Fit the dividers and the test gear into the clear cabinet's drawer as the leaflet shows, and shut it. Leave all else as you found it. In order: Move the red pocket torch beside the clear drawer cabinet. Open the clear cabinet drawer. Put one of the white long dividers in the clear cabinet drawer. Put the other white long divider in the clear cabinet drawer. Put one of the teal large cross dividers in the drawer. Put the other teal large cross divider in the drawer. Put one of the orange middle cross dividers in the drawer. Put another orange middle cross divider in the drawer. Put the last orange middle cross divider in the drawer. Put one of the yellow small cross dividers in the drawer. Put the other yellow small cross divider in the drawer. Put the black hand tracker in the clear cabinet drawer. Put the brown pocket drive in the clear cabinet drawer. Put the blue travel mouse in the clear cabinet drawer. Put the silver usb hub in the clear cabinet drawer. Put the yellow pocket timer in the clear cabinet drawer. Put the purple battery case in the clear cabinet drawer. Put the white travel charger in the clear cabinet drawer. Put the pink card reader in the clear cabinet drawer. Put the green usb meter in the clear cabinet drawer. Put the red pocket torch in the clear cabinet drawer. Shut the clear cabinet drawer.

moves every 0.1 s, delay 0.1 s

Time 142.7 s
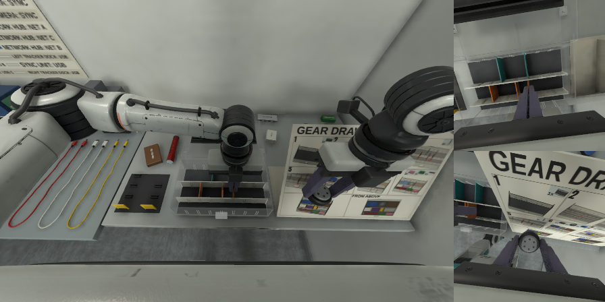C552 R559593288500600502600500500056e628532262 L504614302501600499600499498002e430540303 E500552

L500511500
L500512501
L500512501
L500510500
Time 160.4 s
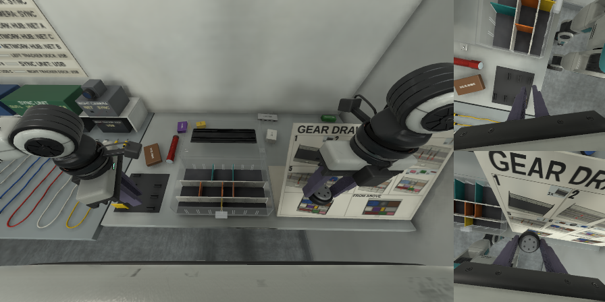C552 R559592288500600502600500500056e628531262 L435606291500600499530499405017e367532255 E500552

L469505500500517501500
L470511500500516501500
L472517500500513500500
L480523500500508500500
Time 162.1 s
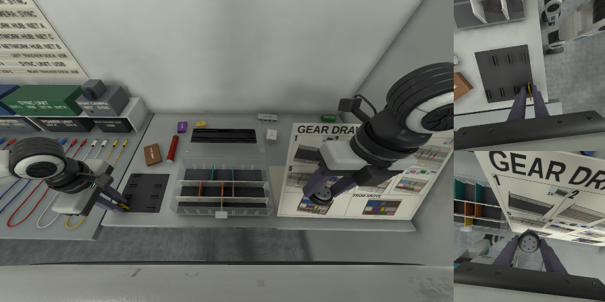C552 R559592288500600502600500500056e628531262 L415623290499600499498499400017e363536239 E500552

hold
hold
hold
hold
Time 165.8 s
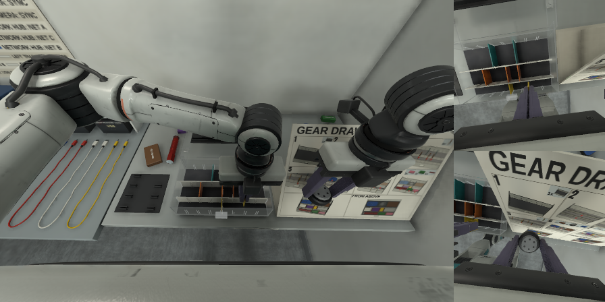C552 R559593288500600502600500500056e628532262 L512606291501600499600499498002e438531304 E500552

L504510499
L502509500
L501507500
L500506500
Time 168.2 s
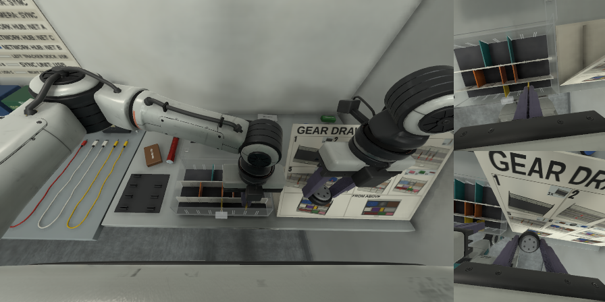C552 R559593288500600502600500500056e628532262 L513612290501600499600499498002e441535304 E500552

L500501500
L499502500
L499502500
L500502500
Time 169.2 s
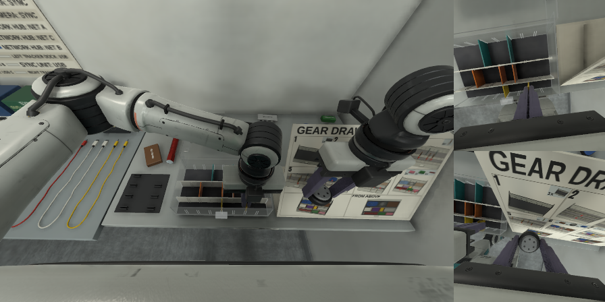C552 R559593288500600502600500500056e628532262 L513613290501600499600499498002e441536304 E500552

hold
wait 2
L499500500
hold
L500501500
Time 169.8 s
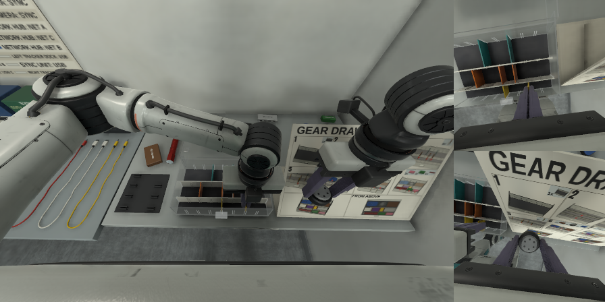C552 R559593288500600502600500500056e628532262 L513613290501600499600499498002e440536304 E500552

L500502500
hold
hold
hold
L500503500
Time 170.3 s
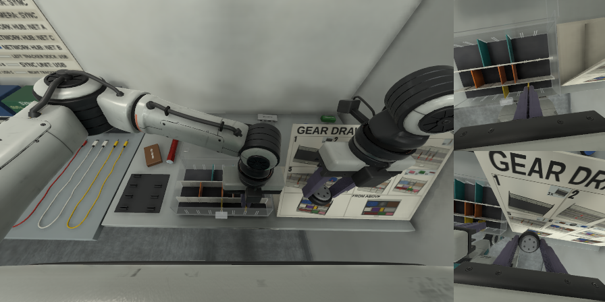C552 R559593288500600502600500500056e628532262 L513614290501600499600499498002e441536304 E500552

L500507500
L501510500e503501500
L500511500
L500511500
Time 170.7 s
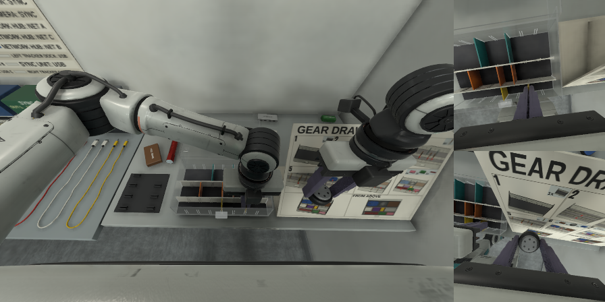C552 R559592288500600502600500500056e628532262 L513616290501600499600499498002e441536304 E500552

L500512500
L501510499
L501506500
L500505500
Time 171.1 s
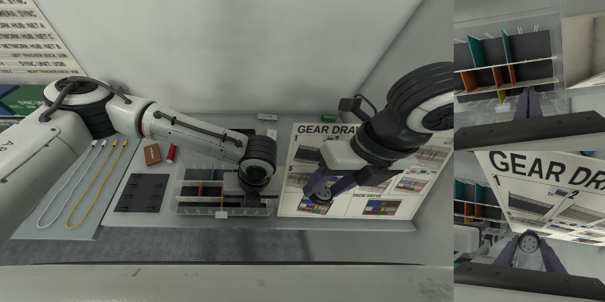C552 R559592288500600502600500500056e628532262 L513621290501600499600499498002e442539304 E500552

L500505500
L500506500500500500500
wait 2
L500504500
L500502500500500500514
L500502500500500500511
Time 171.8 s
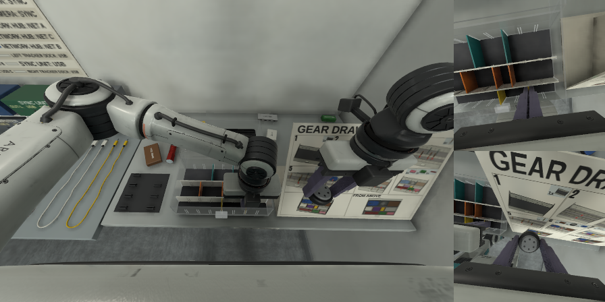C552 R559592288500600502600500500056e628532262 L514621290501600499600499498002e442539304 E500552

hold
hold
hold
hold
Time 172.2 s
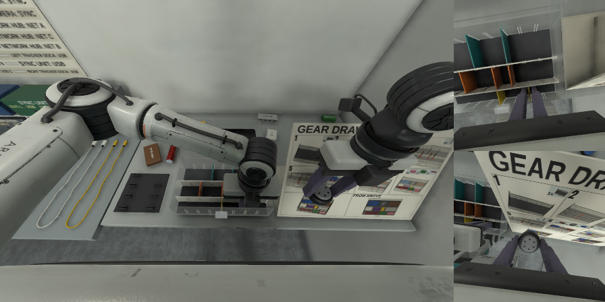C552 R559592288500600502600500500056e628532262 L513622290501600499600499498013e442539304 E500552

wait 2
L498481501
L494463503500500500540
L486465508500500500540
L478475513500500500540
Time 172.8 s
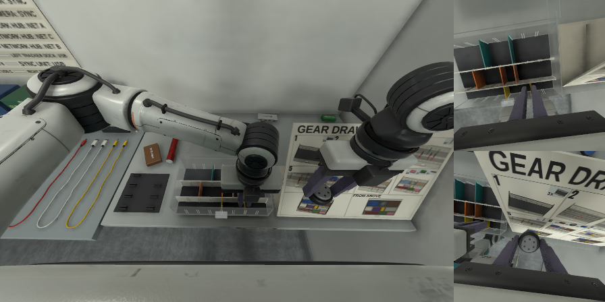C552 R559592288500600502600500500056e628532262 L512611291501600499600499498015e440535304 E500552

L473480516500500500540
L470483516500500501529
L468486516e468488494
L468489517499499500500
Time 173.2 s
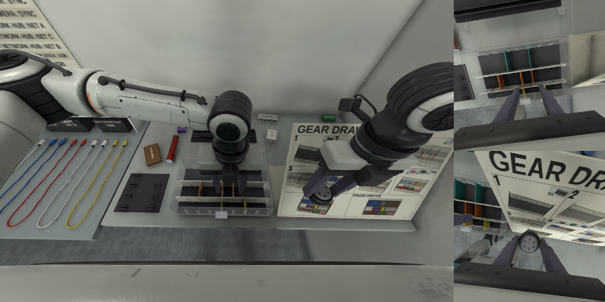C552 R559592288500600502600500500056e628532262 L499603298501600500600499498053e427530303 E500552

L465493518499497500500
L462497519500495501500
L461500519500493501500
L460501519500493500500
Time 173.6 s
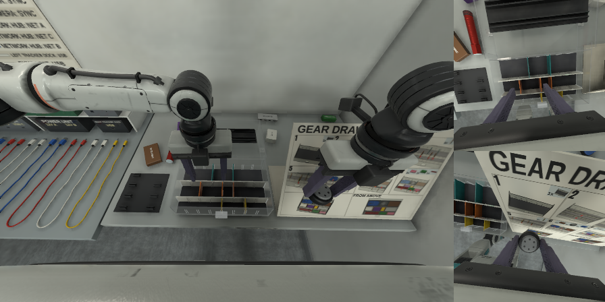C552 R559591288500600502600500500056e628532262 L486600305501600499600499502076e411527298 E500552

L460502519500493500500
L460502519500493501500e471499483
L460502519500493501500
L460502520500493501500
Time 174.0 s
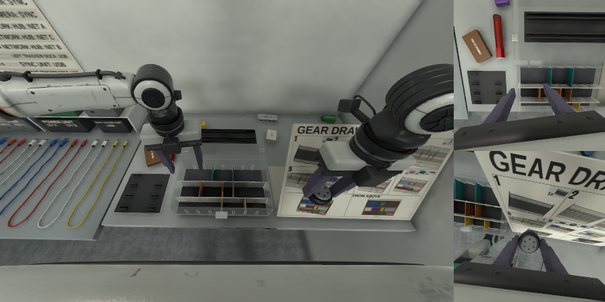C552 R559593288500600502600500500056e628533262 L465602314502600499599499514076e396530291 E500552

L460502519500494501500
L460501519501494500500
L460502519501493500500
L460502520500493501500
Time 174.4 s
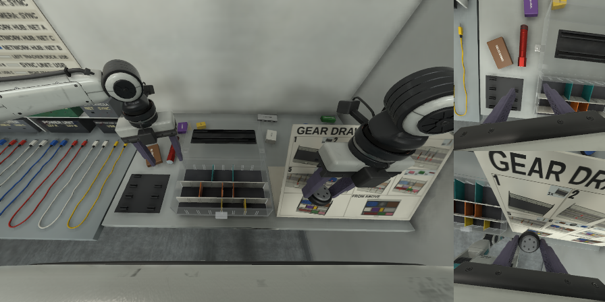C552 R559593288500600502600500500056e628533262 L450603322502600499597498523076e386531282 E500552

L462504520500493501500e490499489
L466507520500493501500
L472511521501495500500
L479516521501496500500
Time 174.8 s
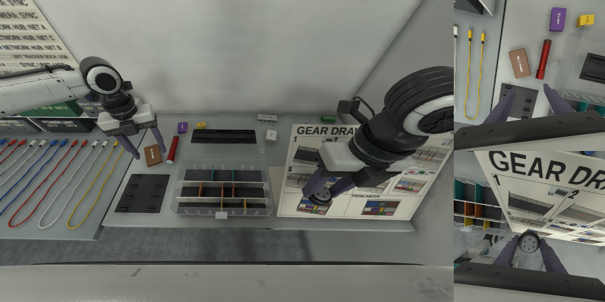C552 R559593288500600502600500500056e628532262 L432605332501600499594499534076e381531277 E500552

L483519521500496501500
L486522521500497501500
L488522521501497500500
L488520519501496500500
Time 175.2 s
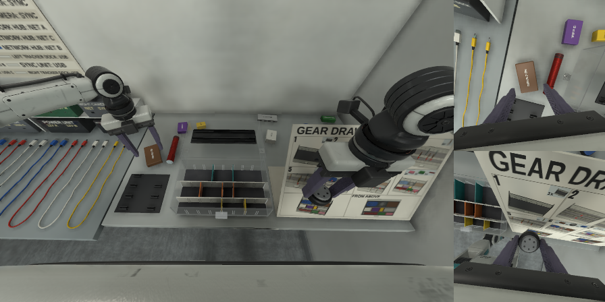C552 R559593288500600502600500500056e628532262 L424614341501600499592499539076e382535279 E500552

L492512512
L497504504
hold
hold
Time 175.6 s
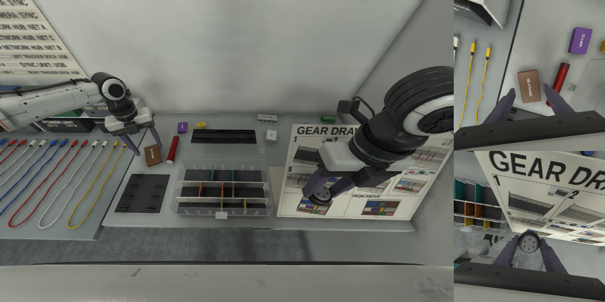C552 R559593288500600502600500500056e628532262 L421619345501600499591499542076e384537281 E500552

hold
R483500501
R465499501
R458499501
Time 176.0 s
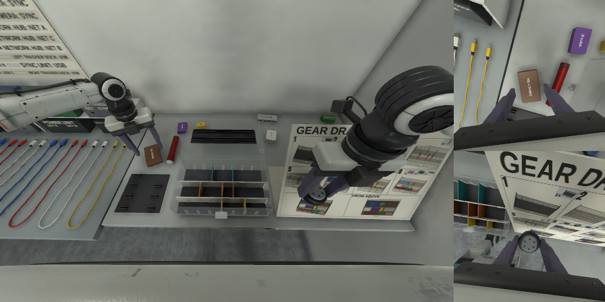C552 R553593288500600502600500500056e626533265 L421618345501600500591499542076e384537281 E500552

R459499501
R461500503
R461502507e464496531
R461504514
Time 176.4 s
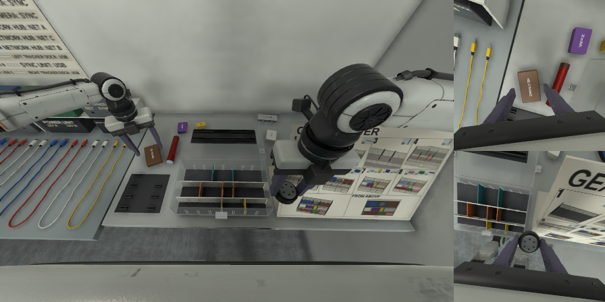C552 R538593289501600502600499500056e611532283 L421618345501600500591499542076e384537281 E500552

R463506521
R464509525
R463510527500501501500
R463509528
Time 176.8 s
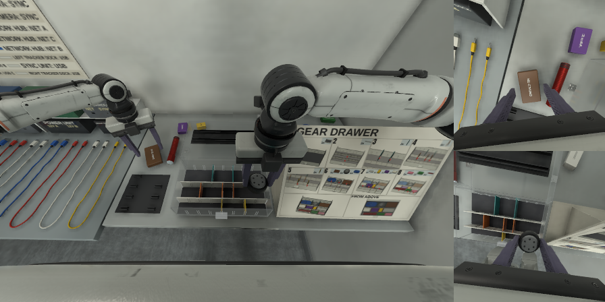C552 R519597299501600501600499499056e595533295 L421619345501600500591499542076e384538281 E500552

R464510528
R467512527
R470514524
R477516519
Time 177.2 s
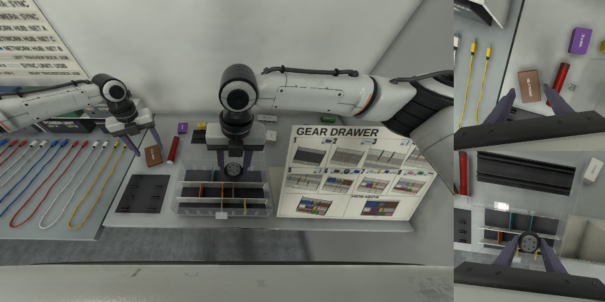C552 R505601309500600501600500499056e579536301 L421619345501600500591499542076e384538281 E500552

R485520515
R491524512e491509501
R494523508
R497513505501501500500
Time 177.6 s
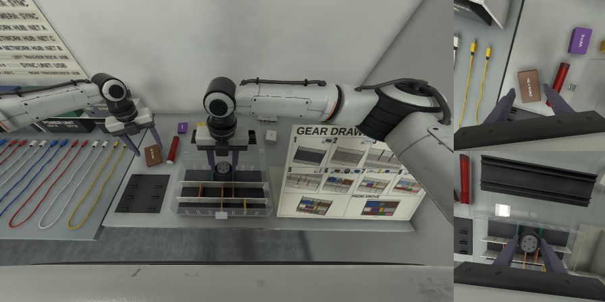C552 R497611317500600501600500499056e570539302 L421619345501600500591499542076e384537281 E500552

R499504501
hold
hold
hold
R500502500
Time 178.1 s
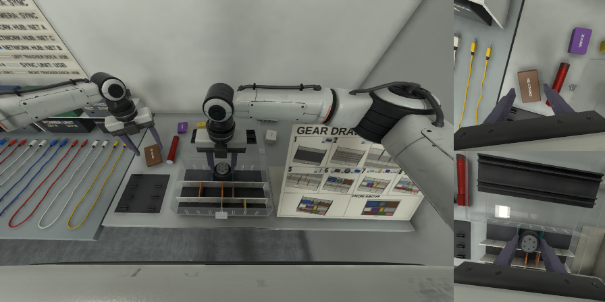C552 R497613317500600502600500498056e570541302 L421619345501600500591499542076e384537281 E500552

R500505500
R500506500
R500506500
R500506500
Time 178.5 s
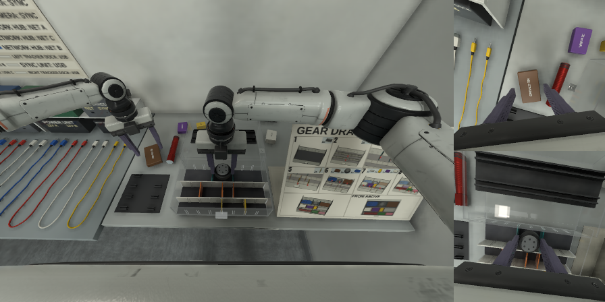C552 R497615317500600502600500498056e570542302 L421619345501600500591499542076e384537281 E500552

R500505500
R500503500
hold
hold
R500502500500500500514
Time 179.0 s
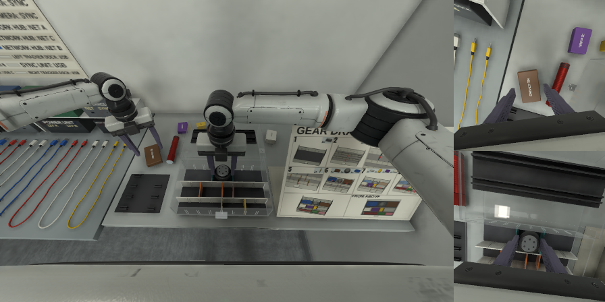C552 R497616318500600502600500498056e569543302 L421619345501600500591499542076e384537281 E500552

R500502500500500500506
hold
hold
R500502500
hold
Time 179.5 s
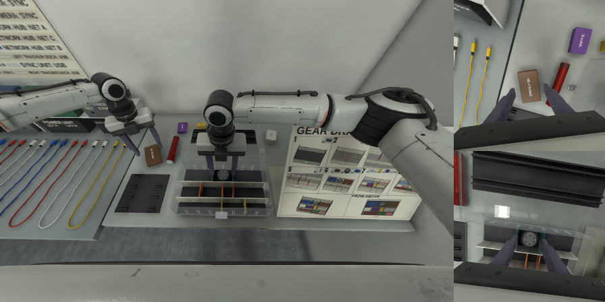C552 R497616318500600502600500498062e569543302 L421619345501600500591499542076e384537281 E500552

hold
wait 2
R501485500
R501468502
R503461510
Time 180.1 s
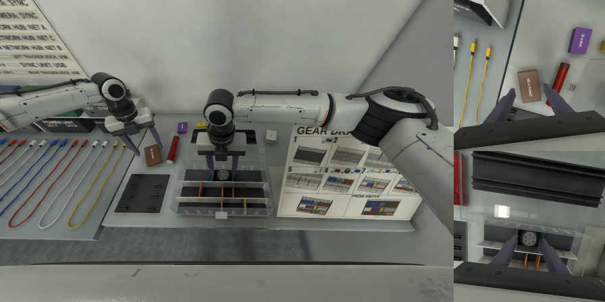C552 R497614317500600502600500498062e570542302 L421619345501600500591499542076e384537281 E500552

R507464517500499500500
R514471524500497500500
R520479529501495500500e510485498 Le500499500
R524486532502494500500
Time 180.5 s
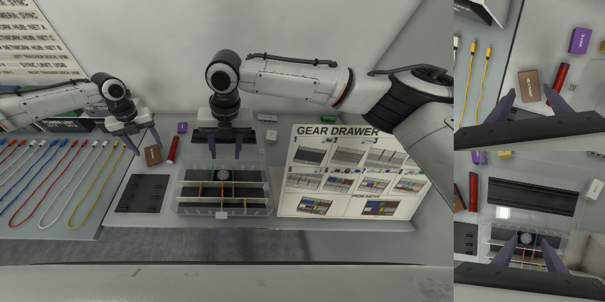C552 R500599324500600502600500500062e572534302 L421619345501600500591499542076e384537281 E500552

R527490533503494499500
R528491534503494499500
R529491533503494500500
R530491530503494500500
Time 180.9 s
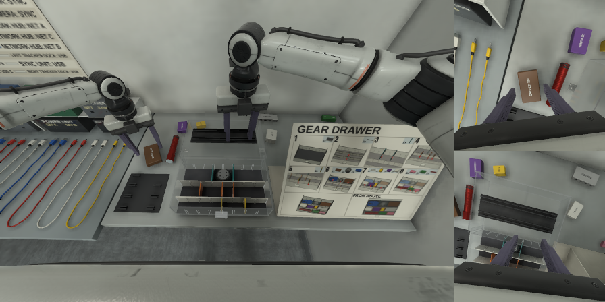C552 R512592339500600506600500509062e577530301 L421617345501600500591499542076e384536281 E500552

R532493526502494499516
R535495519501493499500
R538497511501493499500e523496492
R541499505501493499500
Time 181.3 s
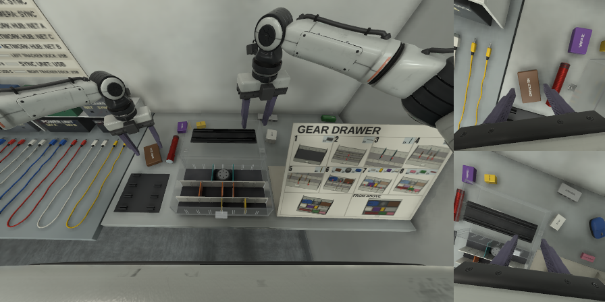C552 R526589350499600508598499519062e584529299 L421618345501600500591499542076e384536281 E500552

R543500502501493499500
R544501500500493499500
R543501499499493499500
R543501500500493499500
